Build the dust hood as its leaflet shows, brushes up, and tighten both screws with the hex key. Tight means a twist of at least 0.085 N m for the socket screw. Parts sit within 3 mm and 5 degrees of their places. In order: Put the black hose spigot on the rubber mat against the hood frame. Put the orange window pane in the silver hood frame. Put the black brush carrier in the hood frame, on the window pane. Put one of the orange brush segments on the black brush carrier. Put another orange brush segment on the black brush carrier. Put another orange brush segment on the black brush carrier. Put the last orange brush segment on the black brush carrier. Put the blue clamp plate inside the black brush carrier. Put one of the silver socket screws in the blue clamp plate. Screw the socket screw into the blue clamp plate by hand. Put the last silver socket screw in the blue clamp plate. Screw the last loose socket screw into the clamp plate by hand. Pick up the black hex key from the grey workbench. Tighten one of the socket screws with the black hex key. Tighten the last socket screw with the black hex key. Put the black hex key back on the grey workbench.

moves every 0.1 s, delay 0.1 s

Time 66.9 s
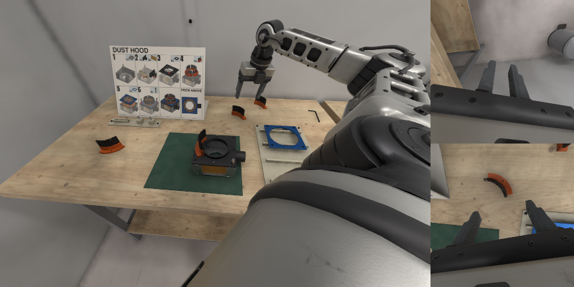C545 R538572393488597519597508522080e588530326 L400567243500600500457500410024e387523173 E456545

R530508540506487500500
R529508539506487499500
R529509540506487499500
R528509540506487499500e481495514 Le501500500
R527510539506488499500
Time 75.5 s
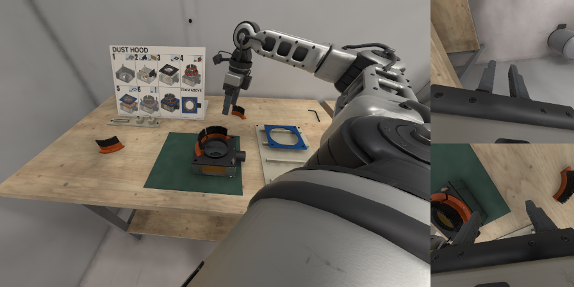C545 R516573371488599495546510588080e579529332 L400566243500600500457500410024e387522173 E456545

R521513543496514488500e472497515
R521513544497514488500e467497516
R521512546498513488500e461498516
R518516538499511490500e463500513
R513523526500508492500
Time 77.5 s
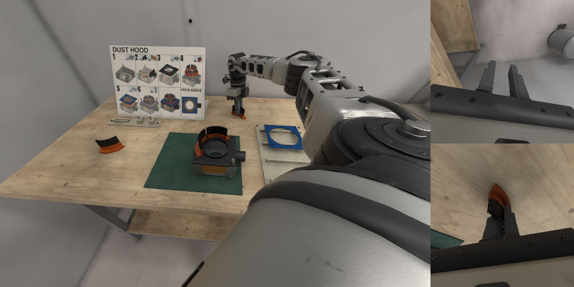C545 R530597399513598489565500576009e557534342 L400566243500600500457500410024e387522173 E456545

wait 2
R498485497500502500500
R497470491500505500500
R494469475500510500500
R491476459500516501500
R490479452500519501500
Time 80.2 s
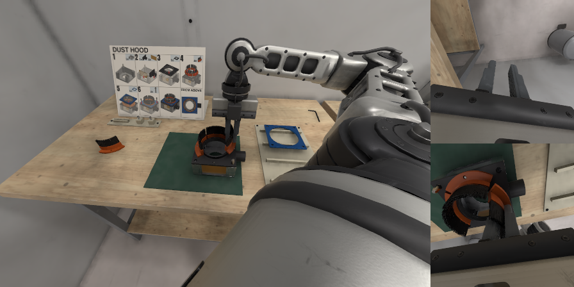C545 R513575328498598482599500489010e585530328 L400566243500600500457500410024e387522173 E456545

R501504499
R502506499
R502506499
R502505499
R501505499
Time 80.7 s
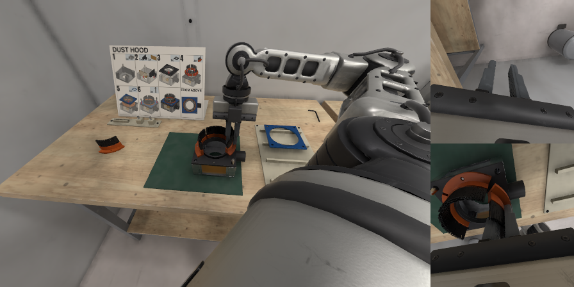C545 R513577328498598482599500489010e585530328 L400566243500600500457500410024e387522173 E456545

R499506500
R499507500
R500500500
hold
hold
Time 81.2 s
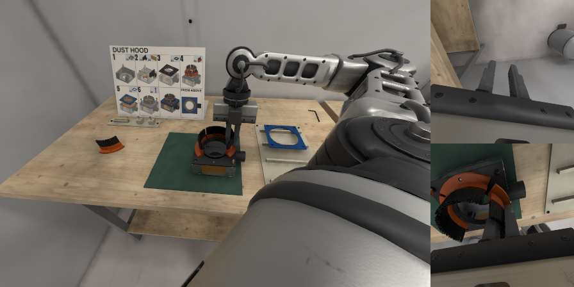C545 R513578328498598482599500489010e586530327 L400566243500600500457500410024e387522173 E456545

hold
hold
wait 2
R500502500
R499505500499500500500
R499507499
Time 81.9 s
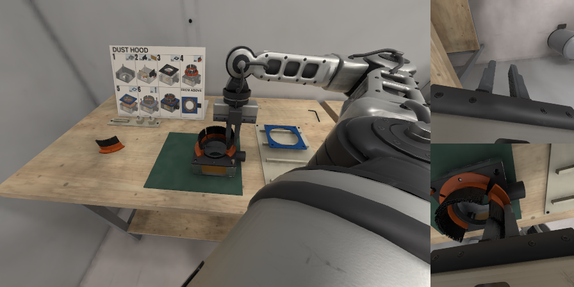C545 R513579328498598482599500489010e586530328 L400566243500600500457500410024e387522173 E456545

R500500500
hold
hold
hold
hold
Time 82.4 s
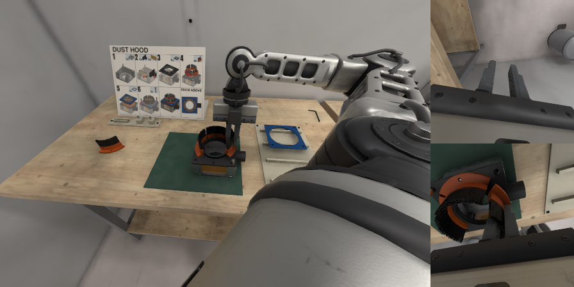C545 R513579328498598481599499489009e586530328 L400566243500600500457500410024e387522173 E456545

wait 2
R501502499499501500500
R501504498499502500500
R500505498
R500507499
R500500500500500500500
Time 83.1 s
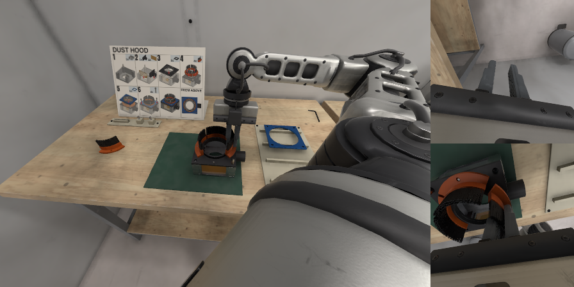C545 R513579328497598480599500487010e586530327 L400566244500600500457500410024e387522173 E456545

hold
hold
hold
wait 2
R501500500
R501502500501499499500
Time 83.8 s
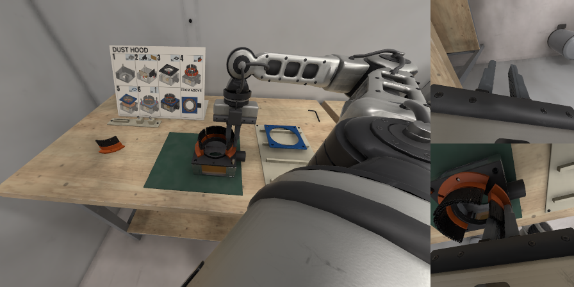C545 R513579327497598480599500487009e586530327 L400566243500600500457500410024e387522173 E456545

R500505501501498499500
R499506501
R499505501
R499505500
R499505500
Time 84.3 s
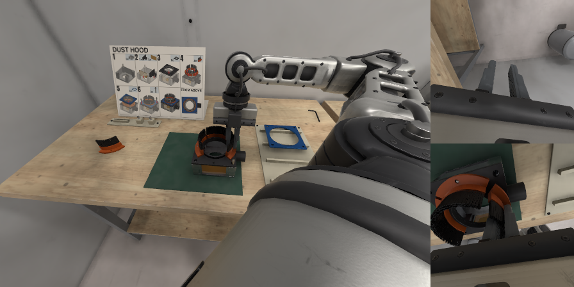C545 R513581328499598481599499489009e586530328 L400566243500600500457500410024e387522173 E456545

R500500500500500500500
hold
hold
hold
hold
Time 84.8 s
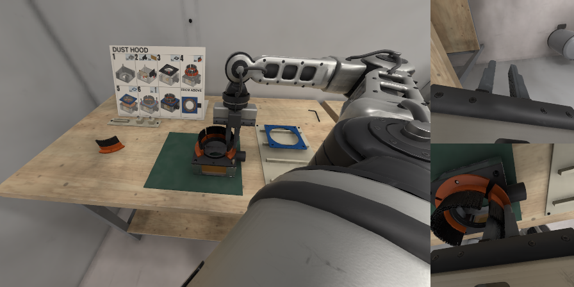C545 R513581328499598481599499489009e586531328 L400566243500600500457500410024e387522173 E456545

hold
R500500500500500500515
hold
hold
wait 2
R499491500
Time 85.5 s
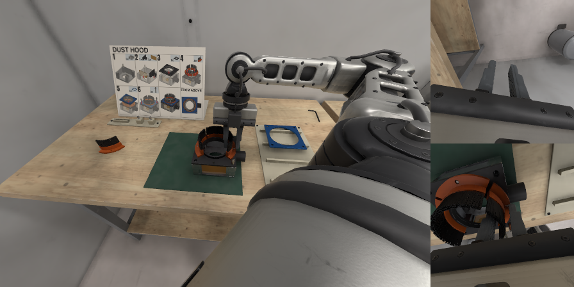C545 R513581328499598481599499489024e586530328 L400566243500600500457500410024e387522173 E456545

R499477500
R499467500
R500463500
R500472500
R500488500
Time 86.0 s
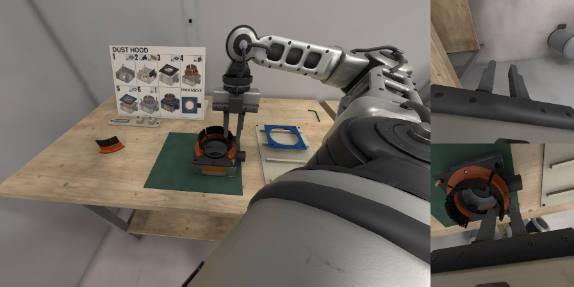C545 R513567328498598481599499489024e584529329 L400566243500600500457500410024e387522173 E456545

hold
hold
R500500500 B500500499
B500500494
B500500486
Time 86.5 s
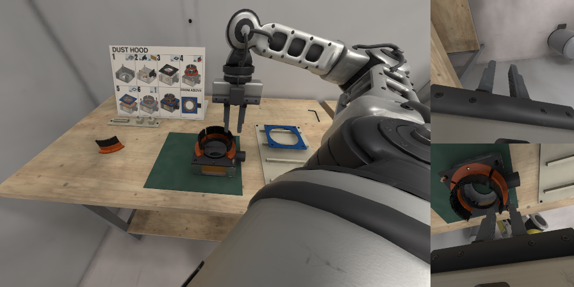C545 R513565328499598481599499489024e584529329 L400566243500600500457500410024e387522173 E456545

B500500476
R501500500 B500500467
L500500501 B500500458
R501500500 B500500450
B500500442
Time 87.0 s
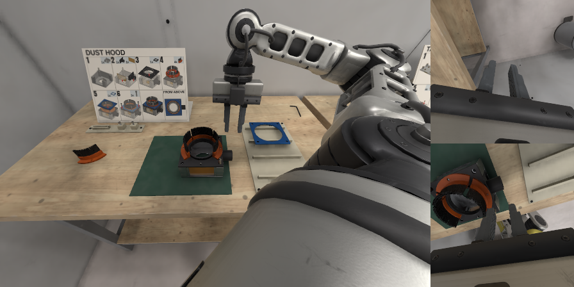C545 R513565328499598481599499489024e582529331 L400566244500600500457500410024e388522171 E456545

B500500436
B500500431
L501500501 B500500427
R501500500 B500500423
B500500421
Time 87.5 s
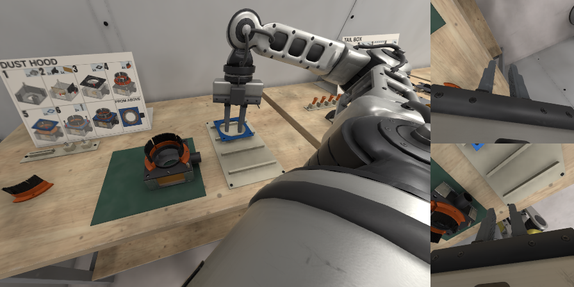C545 R514565328499598481599499489024e584529329 L400566244500600500457500410024e387522174 E456545

B500500420
B500500420
B500500421
B500500424
B500500428
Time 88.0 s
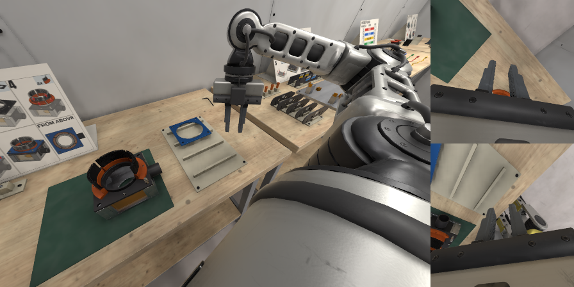C545 R514565328499598481599499489024e581529331 L400566244500600500457500410024e388522170 E456545

B500500433
B500500438
B500500445
R499500500 L499500499 B500500453
B500500461
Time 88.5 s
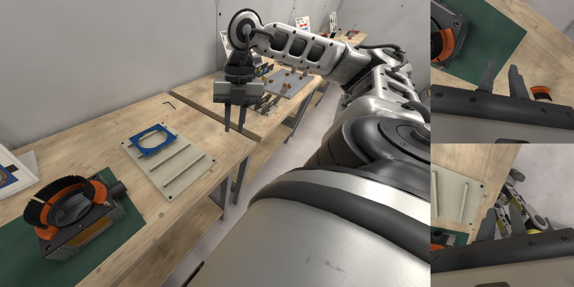C545 R513565328499598481599499489024e584529329 L400566244500600500457500410024e387522174 E456545

B500500469
B500500479
B500500488
R499500500 L500500499
hold
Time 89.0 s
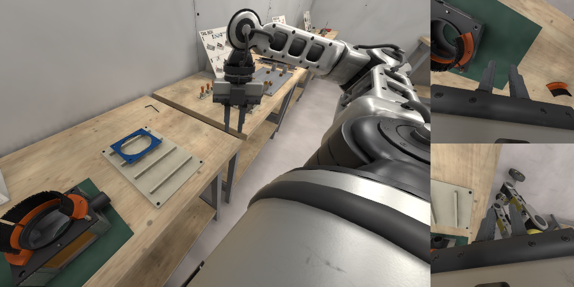C545 R513565328499598481599499489024e584529329 L400566244500600500457500410024e387522173 E456545

hold
hold
E501500
E514500
E540500
E573500
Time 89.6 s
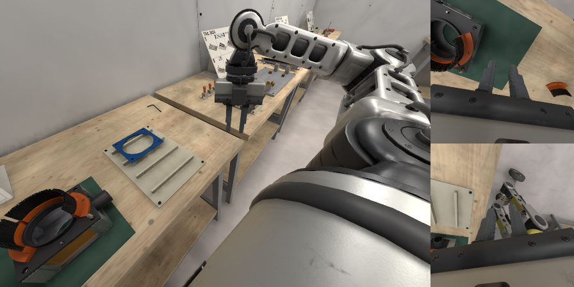C545 R519565327498598481599499483024e589529324 L401566249500600500452500412024e384522180 E459545

E605500
E628500
E640500
E638500
E624500
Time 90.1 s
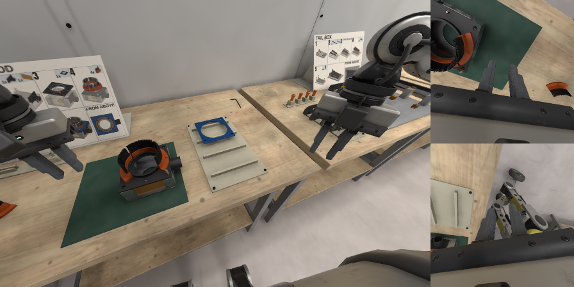C545 R574565295486598486568499427024e628529250 L433566306500600500408500460024e378522261 E497545

E598500
E564500
hold
hold
hold
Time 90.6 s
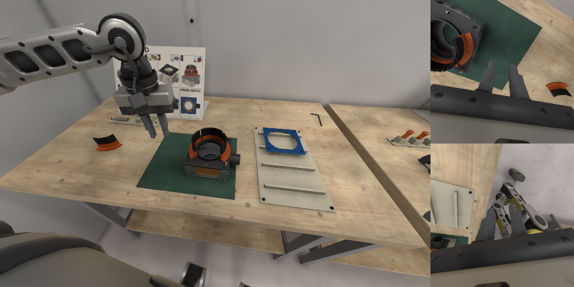C545 R592565265482598492538499407024e627529204 L464566324500600500400500494024e396522302 E517545

hold
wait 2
L481504506500485500540
L462508513500470500540
L453510517500464500540
L453510518500464500521
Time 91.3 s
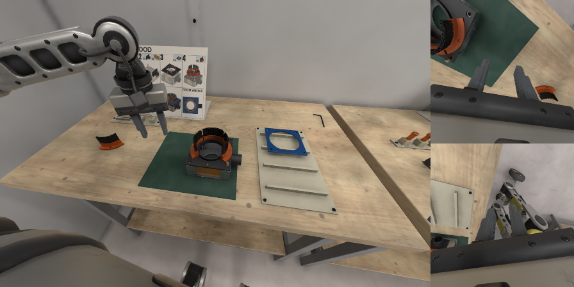C545 R593565265482598492538499407024e627529203 L454569328500600500406500466064e389525295 E517545

L454510517500464500500
L454510516500464500500
L454510516500464500500
L454510516500464500500
L454510515500464501500
